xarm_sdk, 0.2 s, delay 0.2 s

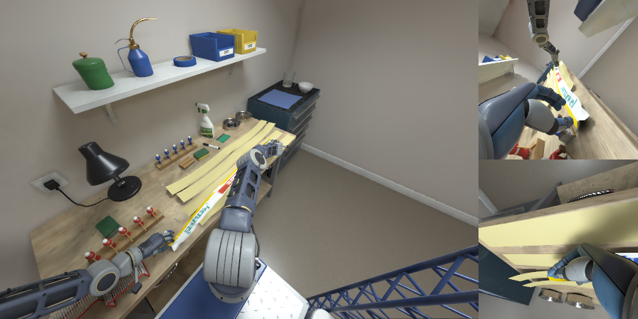R 510 -907 931, 48 -88 4, 27 10 -96, 0, tips 6 42 103, 16 33 102, 5 39 53, -8 36 47. L 476 -42 943, 2 -39 -92, -5 92 -39, 22, tips 13 -22 104, 20 -57 105, 5 -57 106, -8 -34 55. Head -50 45. Camera 115 -63 1646, 45 -54 -71, -77 -64 0
right.set_servo_cartesian([509.7, -906.6, 930.8, -87.6, 16.6, -150.8])
right.set_gripper_position(0)
right.move_thumb(6.3, 41.7, 103.2)
right.move_index(15.8, 33.4, 101.7)
right.move_middle(5.1, 39.0, 52.5)
right.move_ring(-8.5, 35.9, 47.0)
left.set_servo_cartesian([475.6, -42.4, 942.7, -157.1, 0.2, -177.0])
left.set_gripper_position(236)
left.move_thumb(12.9, -22.0, 104.3)
left.move_index(20.1, -56.8, 105.4)
left.move_middle(5.1, -57.2, 105.5)
left.move_ring(-8.3, -33.9, 55.3)
head.move(-50.0, 45.0)

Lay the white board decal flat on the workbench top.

right.set_servo_cartesian([509.5, -906.8, 930.8, -87.7, 16.5, -150.8])
right.move_thumb(13.4, 49.2, 100.6)
right.move_index(16.1, 30.2, 100.1)
right.move_middle(5.3, 37.9, 53.2)
right.move_ring(-8.4, 35.9, 46.9)
left.set_servo_cartesian([471.7, -53.7, 995.4, -154.3, 0.1, -177.0])
left.set_gripper_position(235)
left.move_thumb(12.8, -22.1, 104.3)
left.move_index(19.5, -56.7, 105.1)
left.move_middle(4.9, -57.6, 105.5)
left.move_ring(-8.3, -34.1, 55.6)
